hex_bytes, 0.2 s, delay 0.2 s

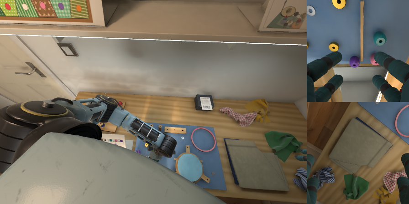R 541 428 5, 0 100 1, -52 -1 85, 112, tips 19 -66 131, 19 66 131, -19 66 131, -19 -66 131. L -12 713 113, -31 95 4, -11 1 -99, 42, tips 19 29 131, 19 -29 131, -19 -29 131, -19 29 131. Base. Head 29 57. Camera 840, 0 84 54, 100 0 0

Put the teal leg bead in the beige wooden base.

80080080080080080000080080080080080080080080080080080080081086A8AD7FE7EB7FC9B2800800800800800800800800800800800800800800800800800
